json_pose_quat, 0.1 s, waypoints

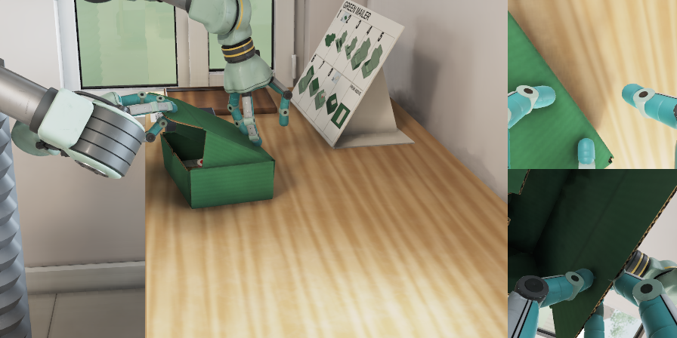R 499 -41 942, 99 14 1, -1 -1 100, 0, tips 0 -7 145, 6 6 146, -4 5 146. L 686 -28 889, 30 1 -95, 95 2 30, 70, tips 0 40 146, 35 -28 147, -35 -28 147. Base. Camera 237 -1470 1355, 27 90 -34, 96 -29 0
{"right": {"position": [0.499, -0.041, 0.942], "rotation": [0.465, 0.460, 0.530, 0.539], "gripper": 0.000, "thumb": [0.000, -0.007, 0.145], "index": [0.006, 0.006, 0.146], "middle": [-0.004, 0.005, 0.146]}, "left": {"position": [0.686, -0.028, 0.889], "rotation": [0.108, 0.690, 0.707, 0.110], "gripper": 0.070, "thumb": [0.000, 0.040, 0.146], "index": [0.035, -0.028, 0.147], "middle": [-0.035, -0.028, 0.147]}, "base": [0.000, 0.000, 0.000]}

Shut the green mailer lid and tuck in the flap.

{"right": {"position": [0.496, -0.041, 0.954], "rotation": [0.475, 0.450, 0.518, 0.551], "gripper": 0.031, "thumb": [0.000, 0.012, 0.133], "index": [-0.024, -0.014, 0.118], "middle": [0.027, -0.015, 0.116]}, "left": {"position": [0.687, -0.028, 0.889], "rotation": [0.107, 0.691, 0.707, 0.111], "gripper": 0.067, "index": [0.034, -0.020, 0.147], "middle": [-0.036, -0.026, 0.147]}, "base": [0.000, -0.001, 0.001]}
